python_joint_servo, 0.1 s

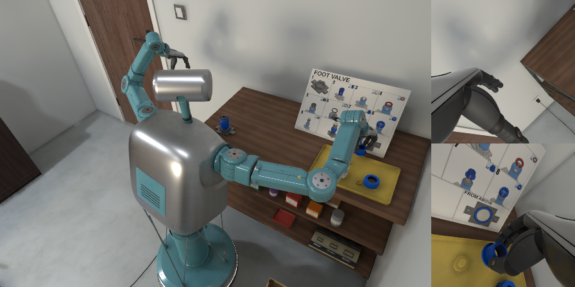R joints 98 77 -62 89 -115 80 -143, 576 -540 111, 1 -1 -100, 89 -46 1, 27, tips 15 23 125, 24 65 125, 6 66 126. L joints 105 71 -31 116 89 -115 39, 439 368 261, 0 0 -100, -100 0 0, 96, tips 15 12 123, 21 -106 124, 4 -106 125. Torso joints 157. Base. Camera -436 -739 999, 51 54 -67, 66 -75 -10
right.servo_j([1.710, 1.342, -1.090, 1.561, -2.013, 1.396, -2.494])
right.gripper.move(0.027)
right.move_thumb(0.015, 0.023, 0.125)
right.move_index(0.024, 0.065, 0.125)
right.move_middle(0.006, 0.066, 0.126)
left.servo_j([1.826, 1.231, -0.544, 2.026, 1.545, -2.005, 0.679])
left.gripper.move(0.096)
left.move_thumb(0.015, 0.012, 0.123)
left.move_index(0.021, -0.106, 0.124)
left.move_middle(0.004, -0.106, 0.125)
torso.move(0.157)
base.move(0.000, 0.000, 0.000)

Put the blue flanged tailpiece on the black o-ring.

right.servo_j([1.739, 1.341, -1.052, 1.732, -1.954, 1.484, -2.460])
right.gripper.move(0.012)
right.move_thumb(0.016, 0.037, 0.122)
right.move_index(0.023, 0.059, 0.124)
right.move_middle(0.006, 0.058, 0.123)
